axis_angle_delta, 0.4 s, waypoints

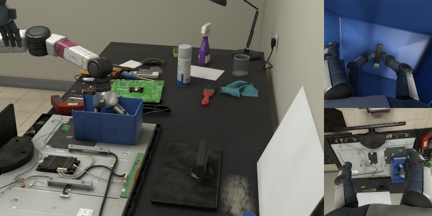R 490 -40 1207, 0 0 -100, 0 100 0, 126, tips 0 -75 145, 23 74 147, 0 74 147, -23 74 147. L 779 148 854, 17 -20 -96, -98 -13 -15, 10, tips 0 15 145, 23 -91 138, 0 -13 146, -23 -91 138. Camera 1206 -1347 1669, -14 89 -43, 99 16 2

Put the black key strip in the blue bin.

right position: 0.0 0.0 0.0; thumb: 0.0 0.0 0.0; middle: 0.0 0.0 0.0; ring: 0.0 0.0 0.0
left position: -0.7 0.0 3.0; rotation: 0.39 -0.75 0.54 0.1; gripper: 2.2; thumb: 0.0 0.6 0.0; index: 0.0 -0.5 -0.3; middle: 0.0 -0.6 0.0; ring: 0.0 -0.5 -0.3
